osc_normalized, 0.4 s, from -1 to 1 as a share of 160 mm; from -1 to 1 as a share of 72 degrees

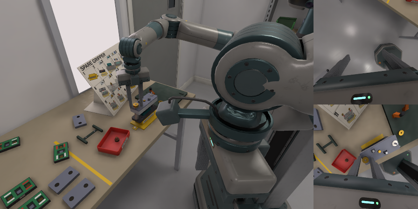R 644 -67 136, 0 0 -100, -96 -28 0, 36. L 462 429 276, 0 0 -100, 0 -100 0, 128. Base. Camera 563 588 604, -2 -81 -59, -100 3 -1

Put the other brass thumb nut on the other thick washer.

[-0.005, -0.007, 0.107, -0.001, 0.001, 0.014, 0.43, 0.000, 0.000, 0.000, 0.000, 0.000, 0.000, -1.00, 0.000, 0.000, 0.000]
